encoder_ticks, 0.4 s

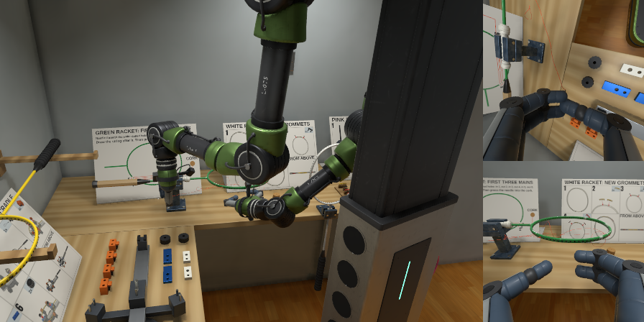R joints -71 9 40 -108 -49 -134, 414 98 911, 92 -30 -24, -28 -95 10, 29, tips 0 -23 130, 12 22 131, -12 22 131. L joints 23 -3 95 -8 -103 -34, 450 359 953, 44 -8 -90, -88 16 -45, 0, tips 0 4 129, 12 -4 131, -12 -4 131. Torso joints 844. Base. Camera -555 660 1561, 79 -45 -42, -49 -87 3
1236,2154,2506,819,1487,527,29,0,-23,130,12,22,131,-12,22,131,2312,2015,3130,1960,872,1659,0,0,4,129,12,-4,131,-12,-4,131,844,0,0,2048

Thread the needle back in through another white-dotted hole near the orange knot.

1236,2154,2507,819,1487,527,29,0,-24,129,12,22,130,-12,22,130,2385,2014,3153,1946,876,1537,0,0,1,127,12,-1,129,-12,-1,129,844,0,0,2048
